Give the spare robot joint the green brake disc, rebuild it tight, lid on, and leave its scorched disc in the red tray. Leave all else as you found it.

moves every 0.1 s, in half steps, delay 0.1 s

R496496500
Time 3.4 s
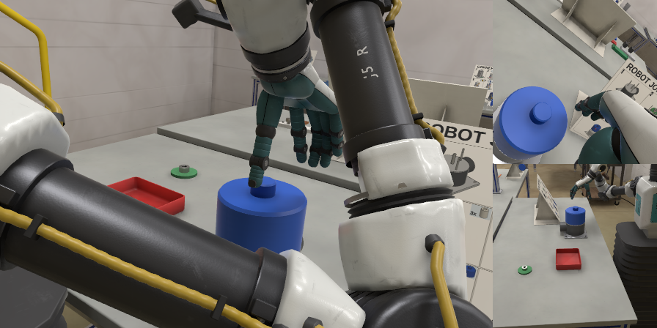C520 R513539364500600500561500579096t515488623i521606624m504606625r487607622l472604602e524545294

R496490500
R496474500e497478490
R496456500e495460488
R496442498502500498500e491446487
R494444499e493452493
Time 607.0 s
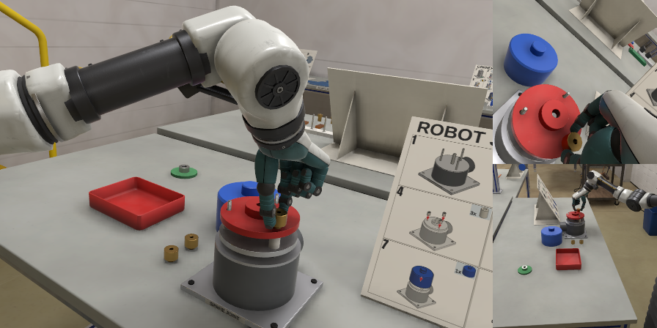C520 R514558369500600498553501585015t514527624i515567625m506545563r490543556l478542551e425524338

Rt501499500i500501500m500499505r500498503l500498504
Rt501498501i500501500m500499506r500499503l500499503
Ri500501500m500500506r500498506l501498506
Rm500500503
R496496498500522500500t500499500m500500502l500500503
R496496498500550500500m500500502r500500502l500500502
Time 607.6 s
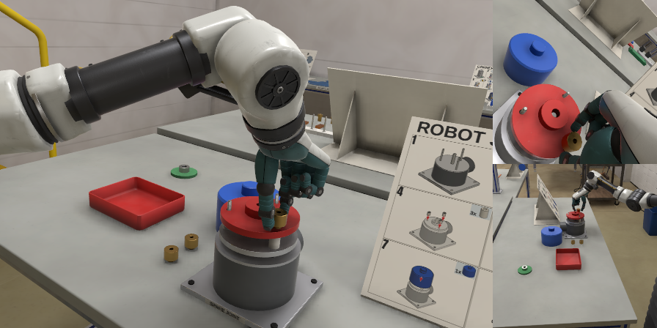C520 R514558369500600498553502585018t515524624i515570625m507544569r490541562l479539556e425524338

R494498499500570498500m500500502r500500502l500500502
R494496499500578498500m500500502r500500502
R494496499500582498500m500500502r500500502
R496496500502584500500m500500502
R496498502502582500500
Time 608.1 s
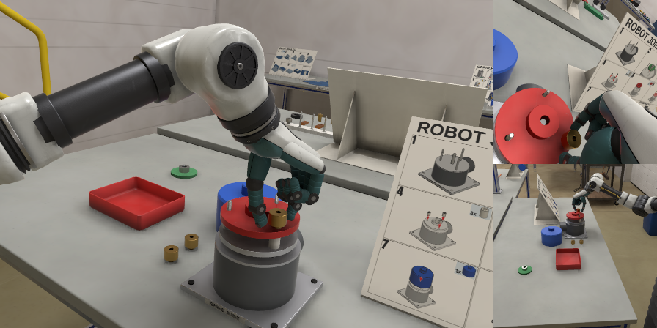C520 R514558368499600498590501543018t515524624i515570625m507544572r490541565l479539559e421533329

R496498502500584500500m500500502
R496496500498584498500
R496496500498584500500
R496496502498566500500
R496496502498536500500
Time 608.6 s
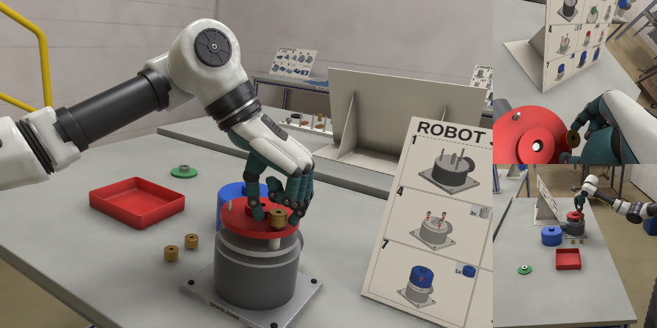C520 R514558368500600500596500474018t515524624i515570625m507544574r490541565l479539559e420538346

hold
hold
hold
Rt500505500i500496500
hold
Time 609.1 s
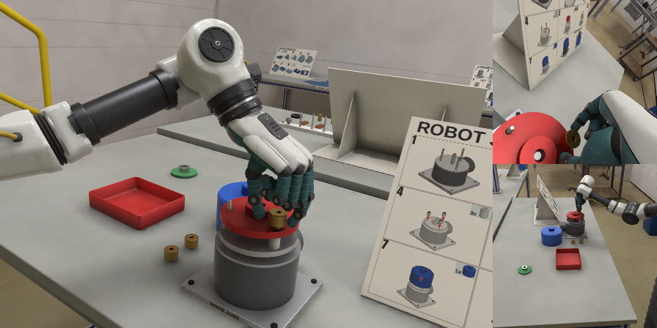C520 R514558368499600499591500459018t515524624i515570625m507544574r490541565l479539559e420537352

Ri500496500
Rt501500500i500499500
Rt500503499i500495499m500500499
Rt501508498i501491498m500500497r500500497l500500498
Rt501513497i502486496l501500497
Rm500500497r500500497
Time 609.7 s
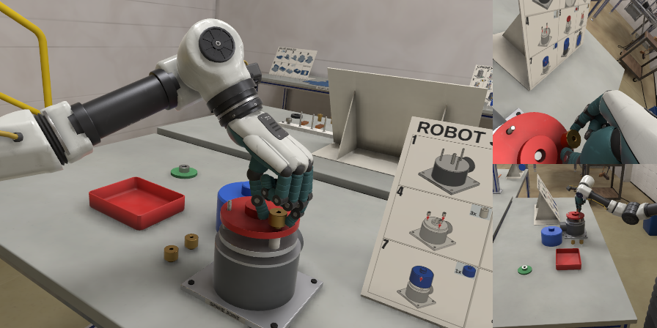C520 R515558368499600499591500459010t515530624i515566625m507544573r490541565l479539559e420537352

Rt501511497i502486496m500500497r500500497l501501498
Rt500509498i501488497m500500497l500500498
Rt500504499i501493498m500500497r500500497l500500498
Rt500503499i501494498m500500497r500500497l500500498
R494496501500494500500m500500497r500501498l500501498
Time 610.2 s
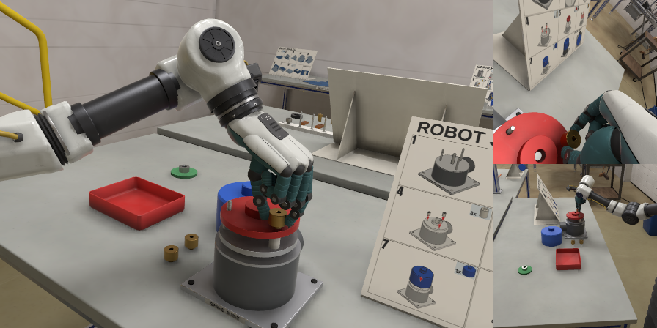C520 R515558368499600499591500459009t515531624i515565625m507544569r490541560l479540555e420537352

R496496498502468500500i501494499m500500497
R496496498502438500500i501492498r499501499
R496496498500422500500t500505499i501491498r499501499l500501499
R496496498500418500500t500507498i501490497m500501499r500501498
R496496500500416502500t500508498i502488497m500501498l500501499
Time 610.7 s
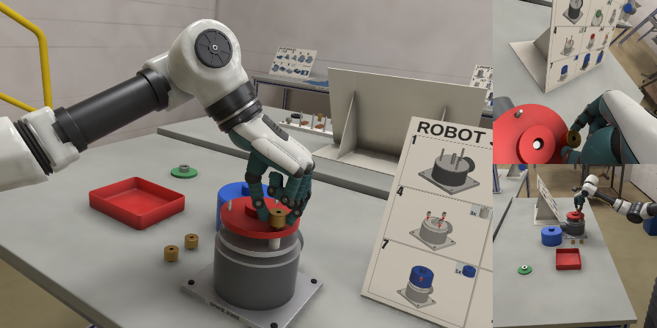C520 R514558368500600499600500492009t516531624i515566625m507544565r490542558l479541553e420538340

R496496500502416502500t500510498i502487497r500501499l500500499
R496496500502416502500t500511497i502486496
R496496500502418502500t501511497
R496498500502422500500r500501499
R496498498502426500500
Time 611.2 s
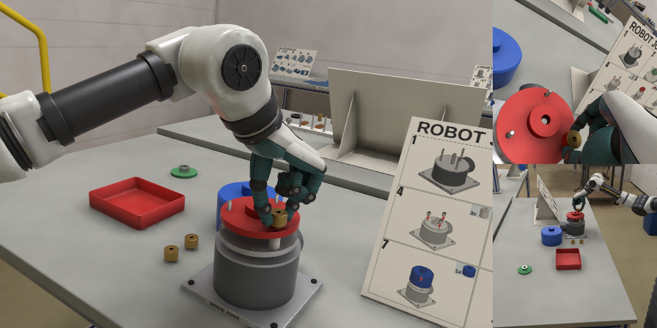C520 R514558368499600498581502559009t515532624i515565625m507545563r490543556l478542551e422530330

R496498500500446500500
R494496501500472500500
R494496501t501510497i502489497
Rt502512497i502488497
hold
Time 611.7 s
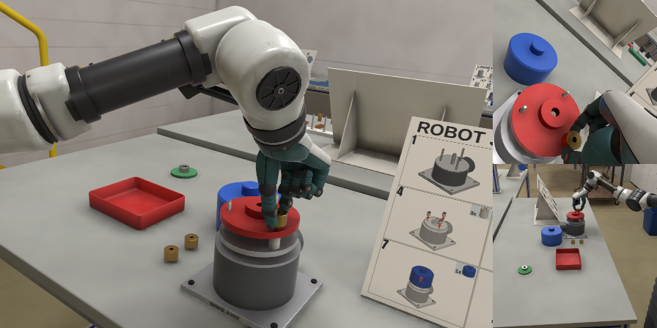C520 R514558368500600499553501585009t515531624i515564625m507545563r490543556l478541551e426523338

Rt501508498i501492498
Rt500502499i500498499
Rt500498500i500501500
Rt500496500i500504500
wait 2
Rt500497500m500499504r500498503l500499501
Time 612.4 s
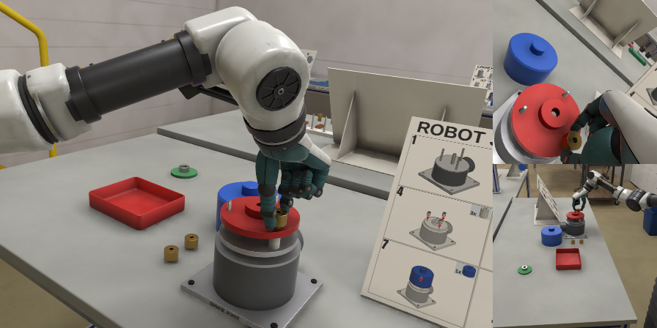C520 R514558369500600499553501585014t515527624i515568625m507545563r490543556l478541551e426523338

Ri500501500m500499506r500499503l501498505
Rm499500506r500498507l500499504
Rm499500506r500499504l500499503
R494496499500510500500i500501500m500500502l500500502
R496496498500534500500m500500502r500500502
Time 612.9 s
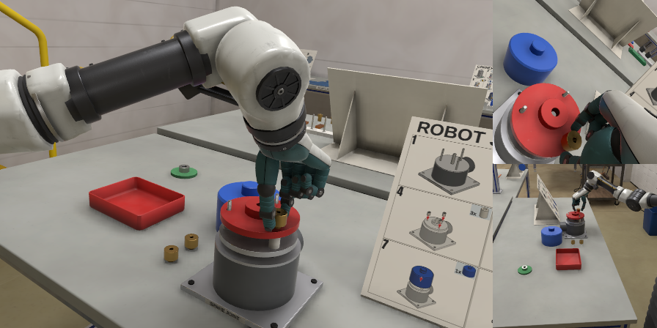C520 R514558368500600499553501585018t514525624i515570625m506544570r490541562l478540555e426523338

R494496499500558500500m500500502l501500502
R492496499500572498500m500499503r500500502
R492496501500578498500m500500502r500500502l500500502
R496496502500582498500m500500502l500500502
R498496504502584500500
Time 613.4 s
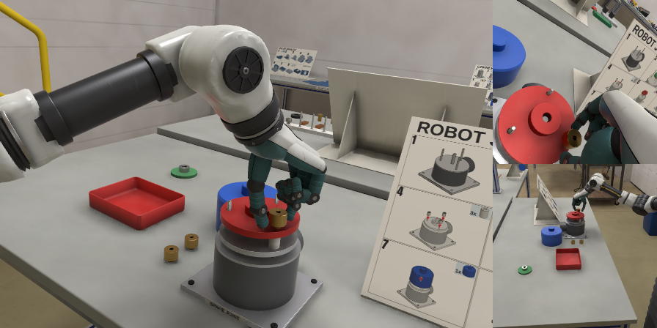C520 R514558368500600498586501551018t514524624i515570625m506543573r490541564l479539558e421532329

R498496504500584500500r500499501
R498496502500582500500
R496498500500582498500
R496498498498580498500
R494498501498556500500
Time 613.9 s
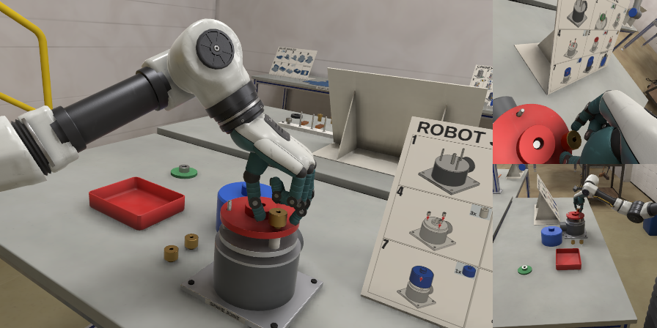C520 R515558368500600500598500483018t514524624i515570625m506543574r490540566l479539559e420538343

hold
hold
hold
hold
Rt501504500i500496500
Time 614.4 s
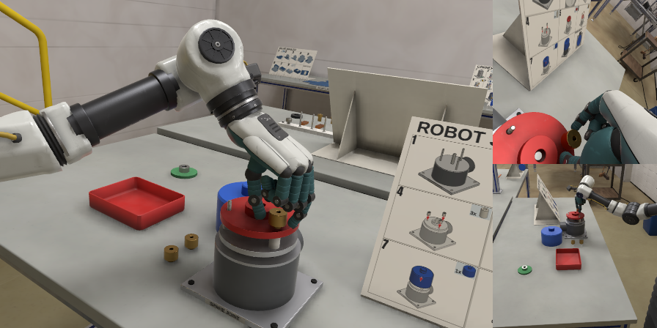C520 R515558368500600499591500459018t515524624i515570625m506543574r490540566l479539559e420538351

hold
Ri500496500
Rt500503500i500496500
Rt500498500i500499500
Rt500502500i501496499m500500499r500500499l500500499
Rt500507498i501491497m500500497r500500497l500500498
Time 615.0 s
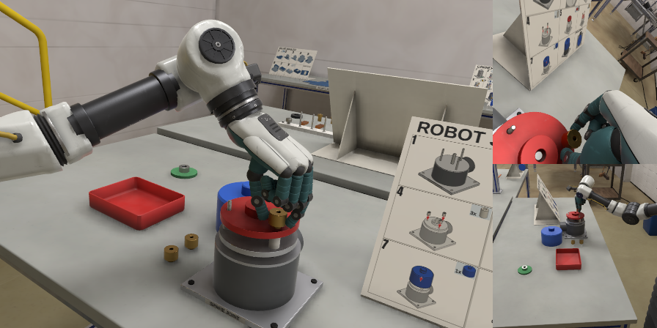C520 R515558368499600499591500459012t515528624i515567626m506543574r490540566l479539559e420537351

Rt501512497i502487496l501500497
Rt501511497m500500497r500500497
Rt500505498i501492498m500500497r500500497l501501498
Rt500501500i500496500m500500497r500500497l500500498
R496494500i500496499m500500497r500500497l500500498
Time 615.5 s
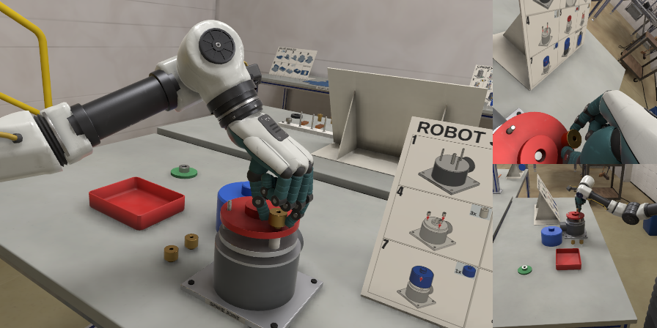C520 R515559368499600499591500459009t515531623i516566625m507544570r490540562l479540556e420538351

Rm500500497l500500498
Rt500504499i501493498m500500497r500501498l500501498
R496496498500486500500t500505499m500501498
R496496498500456500500m500501498l500501499
R496494498500430500500t500504499r499501499
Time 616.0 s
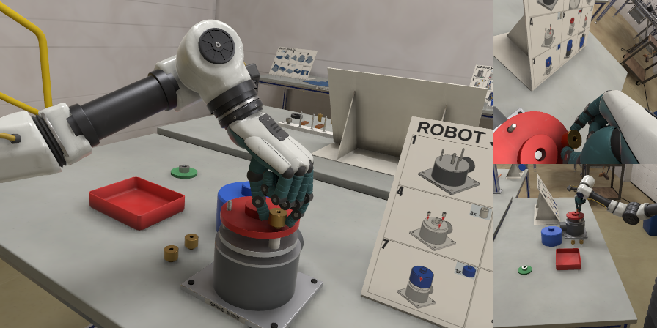C520 R515559368499600499594500465010t515530624i515566625m507544565r490541559l479541553e420538350

R496494498500418500500
R496494498502416502500t500506499i501491498l500500499
R496494500502418502500t500507498i501490498m500500499r500501499
R496494500502416500500t501508498i502488497
R494494501502416500500t500510497i502487496r500501498l500501499
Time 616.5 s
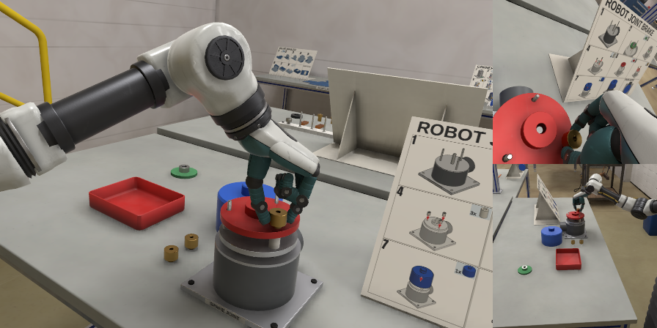C520 R514558368499600498594502533009t515531624i515566625m507545564r490542557l478541552e420535332

R494492501502418502500t501511497i502486496
R496494500502422502500m500501499r500501499
R496494500502432500500t502511497
R494494501502458500500
R494494501500484500500
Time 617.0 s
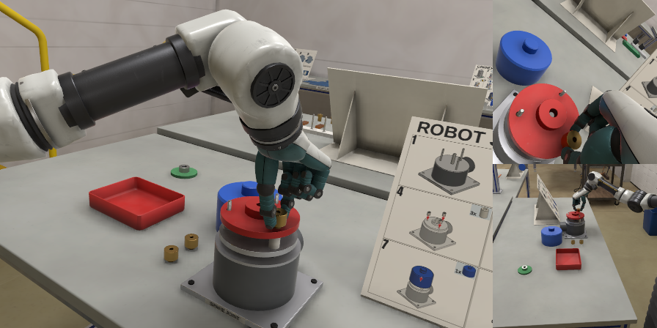C520 R514558368499600499556501583010t515530624i515564625m507545563r490543556l478542551e425525335

Rt501511497i502489497
Rt501512497i502488497
Rt501508498i502492498
Rt501504499i501496499
Rm500499501r500500501l501499501
R492494499m500499502
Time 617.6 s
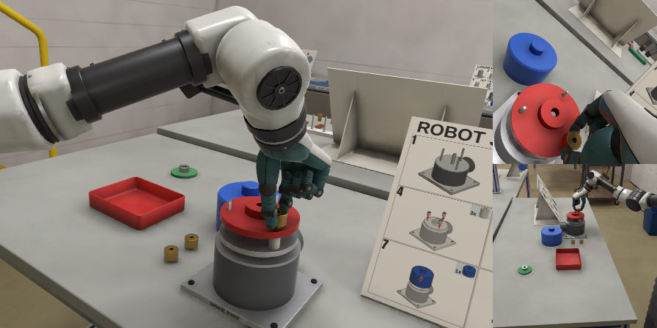C520 R514558368499600498554502584011t515530624i516565625m507545563r490543556l478542551e426523338

Rr500499501
R492494499
Rt501505499i501494499
hold
Rt501506498i501493498
Rt500503499i500496499
Rt500499500i500501500
Rt500497500i500503500
Rt500496500i500504500
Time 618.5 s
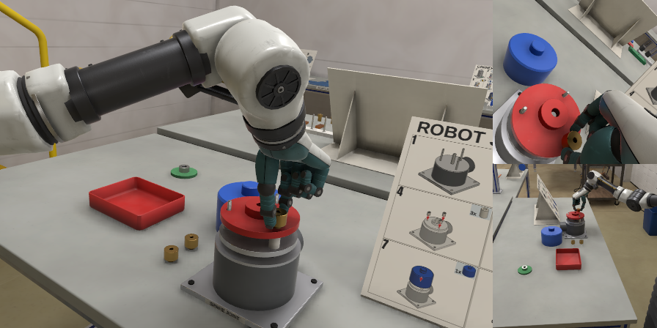C520 R514558369499600499554502584011t515529624i515566625m507544564r490542557l479541552e425524337

hold
Rt500497500m500499503r500500502l500499502
Rm500499506
Rt500498501m500499507r500499506l500498505
R494496499500518498500m500500506
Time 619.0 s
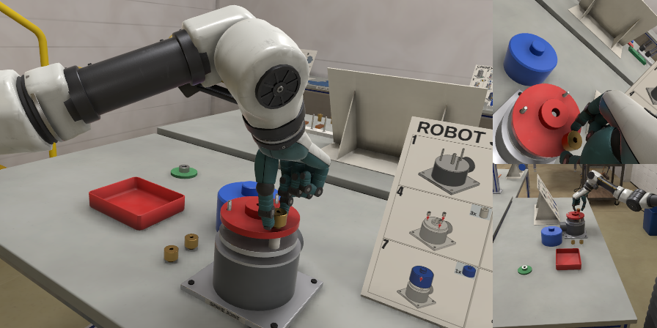C520 R514558368499600498554502584017t515525624i515570625m507543569r490542559l478540554e425523337

R494494499500546498500m500500502r500500503l500500503
R494496499500568498500m499500502r500500502l500500502
R494494501502578500500r500500502
R494496501502580500500l500500502
R496496502500584498500r500499502
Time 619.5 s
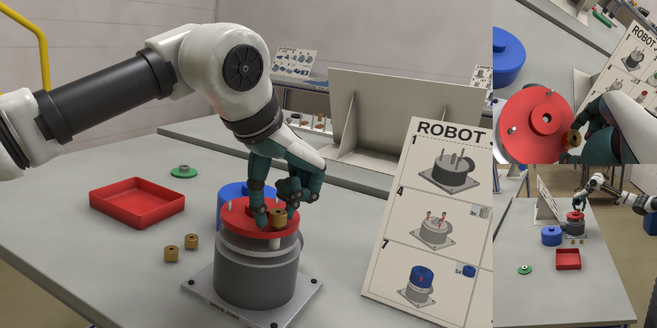C520 R514558368499600499586501551018t515524625i515570625m506543573r490541565l478539558e421531329

R498498500500584498500m500501501
R496498502500584500500
R496498500500584500500
R496496500498582500500
R496496500498570500500
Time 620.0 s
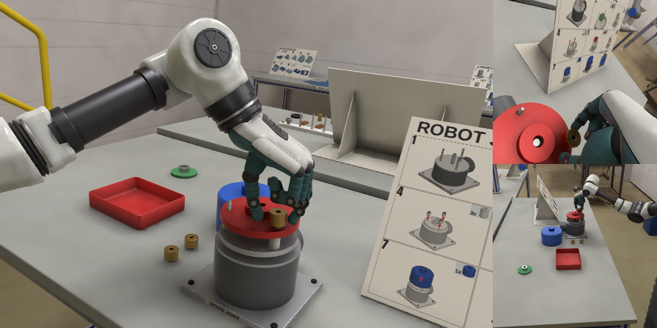C520 R514558368500600500598500482018t515524625i515570625m506544574r490540566l478539560e419538340

R496496502498540500500
R496496500
hold
hold
hold
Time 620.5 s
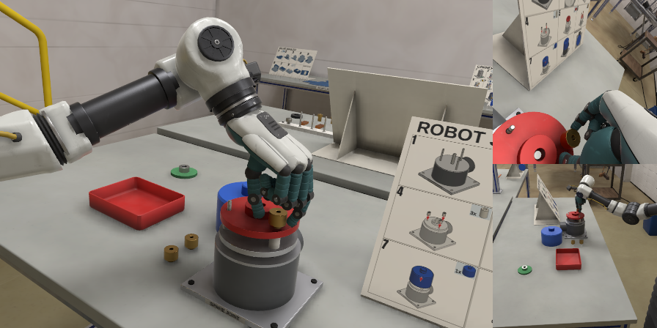C520 R514558368499600499591500459018t515524625i515570625m506544574r490540566l478539560e420537351

hold
hold
R498498500
hold
hold
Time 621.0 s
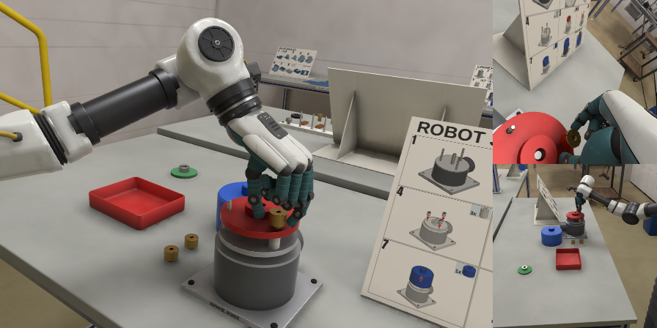C520 R514558368499600499591500459018t515524625i515570625m506544574r490540566l478539560e420537351

hold
Rt501506500i500495500
hold
Rt500506500i500495500
Rt500502499i500498499
Rt500505498i501494498m500500499r500500498l501500499
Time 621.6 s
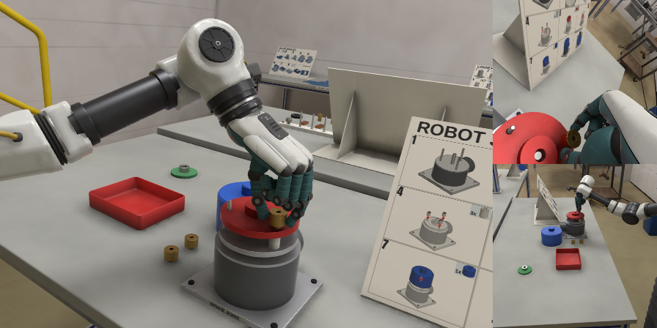C520 R514558368499600499591500459011t515529624i515567625m506544574r490540566l478539560e420537352

Rt501506498i501492498m500500497r500500497l501500497
Rt500504499i500494499
Rt500504499m500500497r500500497
Rm500500497r500500497l500500498
Rt500506499i501493499m500500497l500500498
R496496500500486500500i501492498m500500497r500500497l500500498
